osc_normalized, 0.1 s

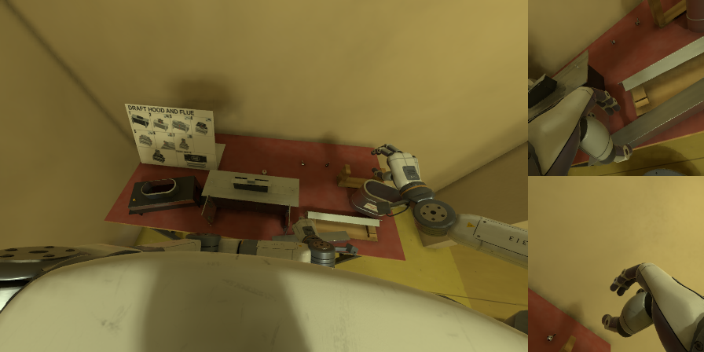R 508 -311 317, 70 12 -70, 69 12 71, 41, tips 15 19 124, 24 75 126, 6 74 125, -10 40 66, -21 40 59. L 308 -127 73, 0 0 -100, -98 -19 0, 60, tips 15 -9 124, 24 -84 125, 7 -85 125, -10 -40 66, -22 -39 60. Base. Camera 119 9 776, 53 7 -85, 13 -99 0

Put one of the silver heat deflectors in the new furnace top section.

[0.000, 0.000, 0.000, 0.000, 0.000, 0.000, 0.15, 0.000, 0.000, 0.000, 0.000, 0.000, 0.000, 0.000, 0.000, 0.000, 0.000, 0.000, 0.000, 0.000, 0.000, 0.000, -0.005, -0.013, -0.063, 0.000, 0.000, 0.000, -0.26, 0.000, 0.000, 0.000, 0.000, 0.000, 0.000, 0.000, 0.000, 0.000, 0.000, 0.000, 0.000, 0.000, 0.000, 0.000, 0.000, 0.000, 0.000]
